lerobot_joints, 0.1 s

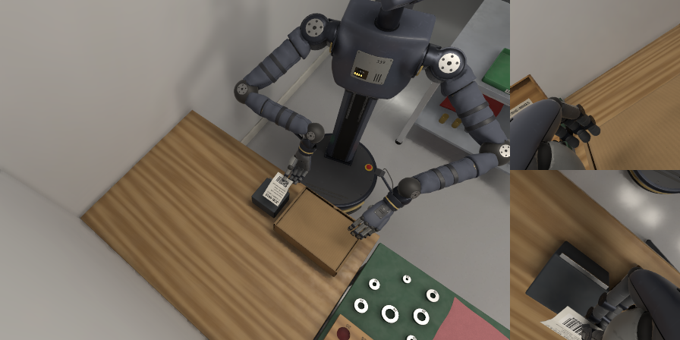R joints 57 37 -84 118 28 -93 -86, 511 -163 169, 90 -26 -35, -34 10 -94, 0, tips 15 40 124, 21 50 126, 3 51 125, -13 47 122, -27 49 109. L joints 53 52 -72 104 40 -33 44, 587 143 181, 20 -28 -94, -88 37 -30, 61, tips 15 -7 125, 21 -82 125, 4 -83 126, -13 -83 121, -27 -83 111. Torso joints 814. Base. Camera 1051 4 1386, -39 -21 -89, -39 92 -5
{"right_j1.pos": 57.0, "right_j2.pos": 37.4, "right_j3.pos": -83.7, "right_j4.pos": 118.2, "right_j5.pos": 28.3, "right_j6.pos": -92.6, "right_j7.pos": -85.5, "right_grip.pos": 0, "right_thumb_x.pos": 15.2, "right_thumb_y.pos": 40.1, "right_thumb_z.pos": 123.6, "right_index_x.pos": 20.9, "right_index_y.pos": 50.3, "right_index_z.pos": 125.6, "right_middle_x.pos": 3.4, "right_middle_y.pos": 50.7, "right_middle_z.pos": 125.0, "right_ring_x.pos": -12.7, "right_ring_y.pos": 47.2, "right_ring_z.pos": 121.9, "right_little_x.pos": -27.3, "right_little_y.pos": 49.1, "right_little_z.pos": 109.3, "left_j1.pos": 53.4, "left_j2.pos": 51.9, "left_j3.pos": -71.7, "left_j4.pos": 104.0, "left_j5.pos": 40.0, "left_j6.pos": -32.8, "left_j7.pos": 44.1, "left_grip.pos": 63, "left_thumb_x.pos": 15.0, "left_thumb_y.pos": -6.8, "left_thumb_z.pos": 124.7, "left_index_x.pos": 21.2, "left_index_y.pos": -82.5, "left_index_z.pos": 125.5, "left_middle_x.pos": 3.8, "left_middle_y.pos": -82.8, "left_middle_z.pos": 125.6, "left_ring_x.pos": -12.8, "left_ring_y.pos": -82.9, "left_ring_z.pos": 121.3, "left_little_x.pos": -26.5, "left_little_y.pos": -82.6, "left_little_z.pos": 110.9, "t1.pos": 814.2, "forward.pos": 0.0, "left.pos": 0.0, "turn_left.pos": 0.0}

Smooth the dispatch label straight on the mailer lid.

{"right_j1.pos": 57.8, "right_j2.pos": 34.3, "right_j3.pos": -83.2, "right_j4.pos": 116.1, "right_j5.pos": 29.4, "right_j6.pos": -93.9, "right_j7.pos": -85.5, "right_grip.pos": 0, "right_thumb_x.pos": 16.4, "right_thumb_y.pos": 55.0, "right_thumb_z.pos": 117.7, "right_index_x.pos": 20.0, "right_index_y.pos": 39.4, "right_index_z.pos": 121.3, "right_middle_x.pos": 4.5, "right_middle_y.pos": 46.5, "right_middle_z.pos": 123.1, "right_ring_x.pos": -12.7, "right_ring_y.pos": 47.1, "right_ring_z.pos": 121.9, "right_little_x.pos": -27.3, "right_little_y.pos": 49.1, "right_little_z.pos": 109.3, "left_j1.pos": 60.2, "left_j2.pos": 51.7, "left_j3.pos": -78.2, "left_j4.pos": 98.6, "left_j5.pos": 55.0, "left_j6.pos": -27.4, "left_j7.pos": 29.4, "left_grip.pos": 55, "left_thumb_x.pos": 15.0, "left_thumb_y.pos": -10.3, "left_thumb_z.pos": 124.7, "left_index_x.pos": 21.2, "left_index_y.pos": -77.3, "left_index_z.pos": 125.6, "left_middle_x.pos": 3.7, "left_middle_y.pos": -77.8, "left_middle_z.pos": 125.6, "left_ring_x.pos": -12.8, "left_ring_y.pos": -78.0, "left_ring_z.pos": 121.3, "left_little_x.pos": -27.5, "left_little_y.pos": -90.6, "left_little_z.pos": 108.9, "t1.pos": 814.2, "forward.pos": 0.0, "left.pos": 0.0, "turn_left.pos": 0.0}
